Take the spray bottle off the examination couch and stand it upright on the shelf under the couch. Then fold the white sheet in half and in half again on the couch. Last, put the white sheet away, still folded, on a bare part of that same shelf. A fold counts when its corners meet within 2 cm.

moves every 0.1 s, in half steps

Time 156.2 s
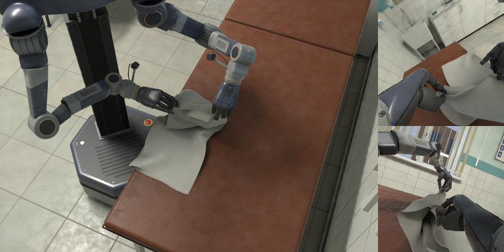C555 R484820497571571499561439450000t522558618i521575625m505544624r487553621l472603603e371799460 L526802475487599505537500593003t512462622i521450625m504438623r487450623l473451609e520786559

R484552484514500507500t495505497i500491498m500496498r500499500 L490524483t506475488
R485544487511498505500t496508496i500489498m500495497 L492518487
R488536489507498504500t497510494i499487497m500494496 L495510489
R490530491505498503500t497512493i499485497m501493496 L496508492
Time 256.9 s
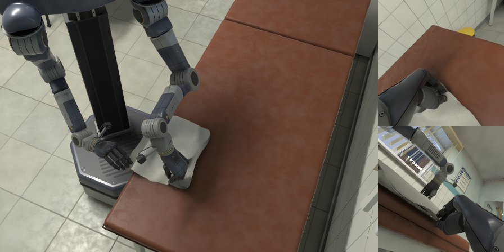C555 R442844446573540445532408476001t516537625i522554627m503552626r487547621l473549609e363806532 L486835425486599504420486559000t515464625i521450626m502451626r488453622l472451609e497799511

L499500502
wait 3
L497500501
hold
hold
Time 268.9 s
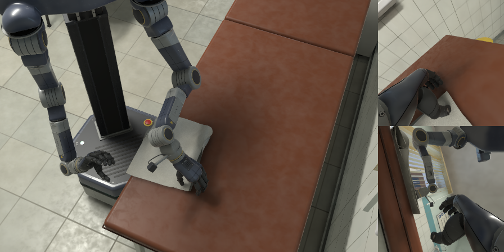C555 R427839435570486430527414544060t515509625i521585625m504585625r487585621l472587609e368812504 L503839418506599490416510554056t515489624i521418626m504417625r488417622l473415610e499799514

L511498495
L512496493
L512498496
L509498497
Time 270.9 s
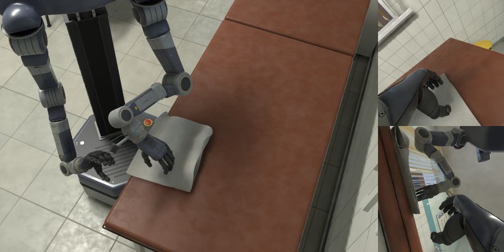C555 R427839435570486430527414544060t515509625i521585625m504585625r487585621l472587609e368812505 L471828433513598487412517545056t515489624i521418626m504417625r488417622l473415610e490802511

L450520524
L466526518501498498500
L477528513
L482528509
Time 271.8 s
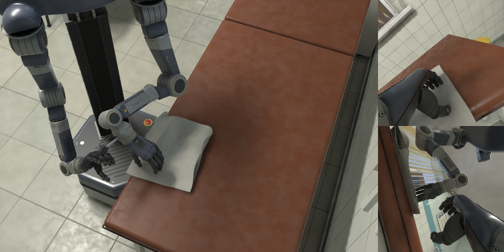C555 R427839435570486430527414544060t515509625i521585625m504585625r487585621l472587609e368812505 L463836437513598488412517544056t515489624i521418626m504417625r488417622l473415610e484804511

L501518503
L502516501
hold
L499502502
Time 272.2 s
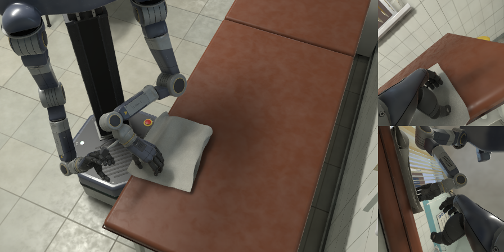C555 R426839435570486430527414544060t515509625i521585625m504585625r487585621l472587609e368812505 L463839437513598488412517544056t515489624i521418626m504417625r488417622l473415610e484805512

hold
hold
hold
hold
L502500508t501501500
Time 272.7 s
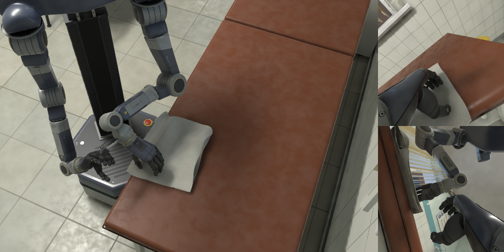C555 R427839435570486430527414544060t515509625i521585625m504585625r487585621l472587609e368812505 L463839437513598488412517544055t515488624i521418626m504417625r488417622l473415610e484805512

L505500513
L506500516
L505500518t498501500e506504516
L505500518e506504516
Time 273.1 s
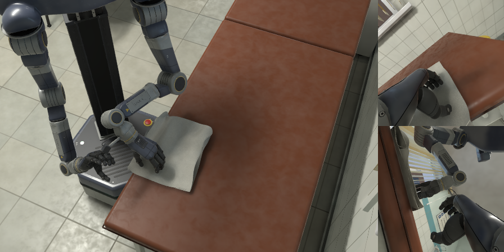C555 R426839435570486430527414544060t515509625i521585625m504585625r487585621l472587609e368812505 L464839440513598488412517544056t517488624i521418626m504417625r488417622l473415610e485806516

L506500516t497501500e503504517
hold
Lt497501500
Lt497501500
Lt496501500
hold
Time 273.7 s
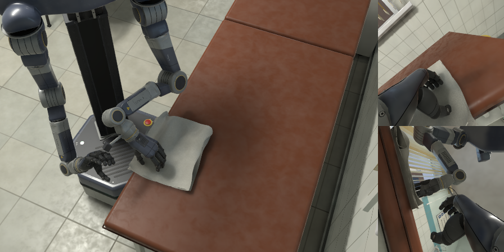C555 R426839435570486430527414544060t515509625i521585625m504585625r487585621l472587609e368812504 L465839441513598488412517544056t515489624i521418626m504417625r488417622l473415610e485806518

hold
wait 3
L502482504
L502464504498502499500
L505456503497502498500t500501500
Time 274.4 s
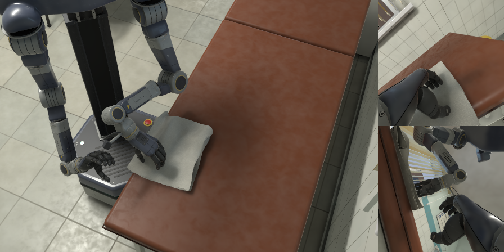C555 R427839435570486430527414544060t515509625i521585625m504585625r487585621l472587609e368812504 L465835442513598488412517544057t513489624i521418626m504417625r488417622l473415610e485806517

L507456504498504496500t502500500
L507456504498504496500
L507458504498504496500
L505474503
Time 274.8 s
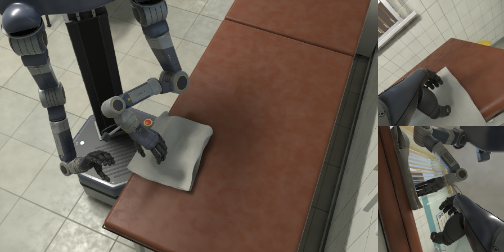C555 R427839435570486430527414544060t515509625i521585625m504585625r487585621l472587609e368812504 L467825442516598485414521546056t514489624i521418626m504417625r488417622l473415610e487805516

hold
hold
R495502504 L486514486
R489504505 L474528468
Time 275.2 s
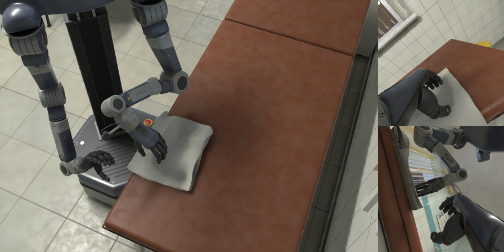C555 R426840436570486430527414544060t515509625i521585625m504585625r487585621l472587609e368812504 L466826441516598486414521546056t514489624i521418626m504417625r488417622l473415610e486805515

R485506504502500501500 L470538463e491486460
R485506504 L470544465
R487504505 L482538480
R487504505 L492528494
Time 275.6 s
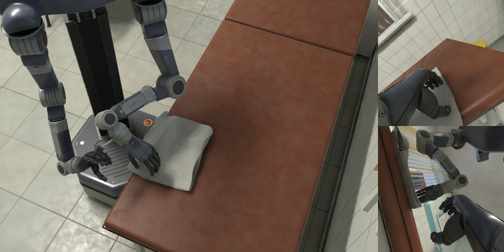C555 R423841436570487430527414543060t515509625i521585625m504585625r487585621l472587609e368812505 L460835434516598486414521546056t515489624i521418626m504417625r488417622l473415610e484803508

R487506505502500501500 L497522501
R488504504 L499516502
R492502504 L501508503
L501502503
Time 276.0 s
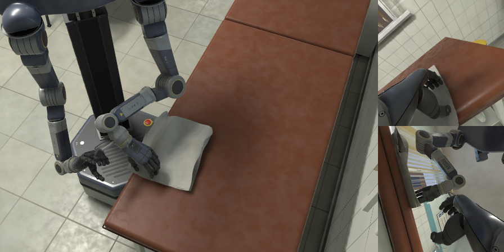C555 R421842437570488430527414543060t515509625i521585625m504585625r487585621l472587609e368812505 L460839434516598486414521546056t515489624i521418626m504417625r488417622l473415610e483803509

L502500508
L504500515
L506500516
L504500515t499500500
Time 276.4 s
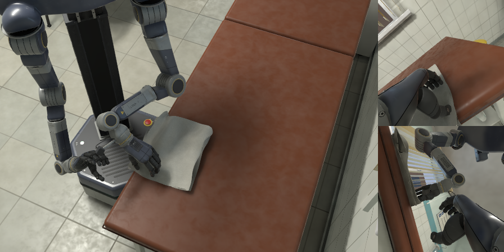C555 R420842437570488430527414543060t515509625i521585625m504585625r487585621l472587609e368812505 L460839436516598485414521546056t516489624i521418626m504417625r488417622l473415610e484804512

hold
L502498504
L501484503
L496470502
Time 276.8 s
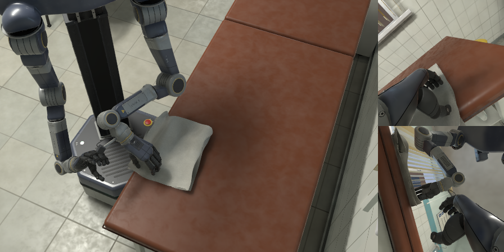C555 R421842437570488430527414543060t515509625i521585625m504585625r487585621l472587609e368812505 L461838437516598486414521546056t515488624i521418626m504417625r488417622l473415610e484805513

L476466503496500492500
L459474504492500487500
L457490503493498488500
L466508504497498491500
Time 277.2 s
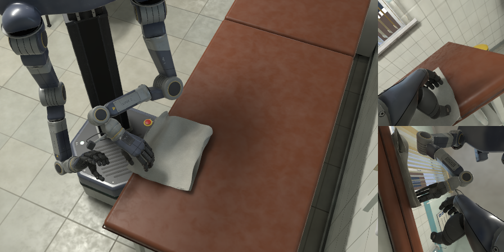C555 R421842437570488430527414543060t515509625i521585625m504585625r487585621l472587609e368812505 L454833437522596482415528545056t515488624i521418626m504417625r488417622l473415610e480803507

L481524504496500495500e490498491
L493534503
L499532502
L499526502
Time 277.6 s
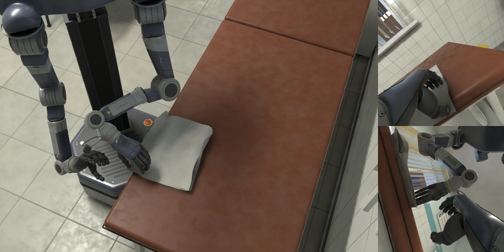C555 R421842437570488430527414543060t515509625i521585625m504585625r487585621l472587609e368812505 L451839438525595480416531544056t515488624i521418626m504417625r488417622l473415610e478803507

L499516502
L501504503
L501488503
L503472502t500501500
